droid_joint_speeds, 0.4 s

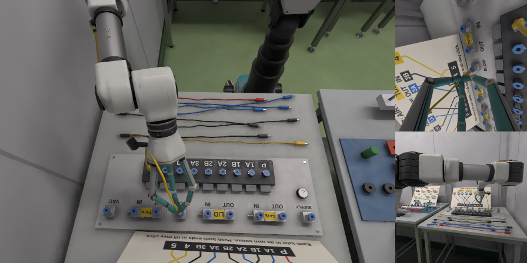R joints 86 74 -84 88 -100 48 63, 705 -439 110, 65 6 -76, -54 74 -41, 0, tips 0 -4 199, 3 4 200, -5 4 200. Torso joints 305. Base. Camera 762 -381 654, -43 0 -90, 3 100 -1

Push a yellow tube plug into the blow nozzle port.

[-0.01, -0.01, 0.00, -0.03, 0.01, -0.02, -0.02, 0.98, 0.000, 0.000, 0.000, 0.000, 0.000, 0.000, 0.000, 0.000, 0.000, 0.000, 0.000, 0.000, 0.000]
